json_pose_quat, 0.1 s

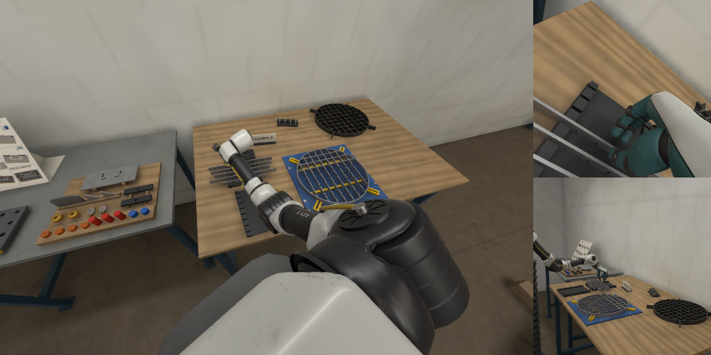R 618 -326 61, 0 0 -100, 91 -40 0, 12, tips 15 33 124, 24 60 125, 6 60 125, -10 40 66, -21 39 60. Base. Head -38 52. Camera 52 -50 699, 48 -38 -79, -62 -79 0
{"arm": {"position": [0.618, -0.326, 0.061], "rotation": [0.000, -0.838, -0.546, -0.002], "gripper": 0.012, "thumb": [0.015, 0.033, 0.124], "index": [0.024, 0.060, 0.125], "middle": [0.006, 0.060, 0.125], "ring": [-0.010, 0.040, 0.066], "little": [-0.021, 0.039, 0.060]}, "base": [0.000, 0.000, 0.000], "head": [-0.664, 0.908]}

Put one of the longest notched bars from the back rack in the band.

{"arm": {"position": [0.618, -0.326, 0.059], "gripper": 0.013, "middle": [0.006, 0.061, 0.126], "ring": [-0.010, 0.040, 0.065], "little": [-0.021, 0.039, 0.059]}}
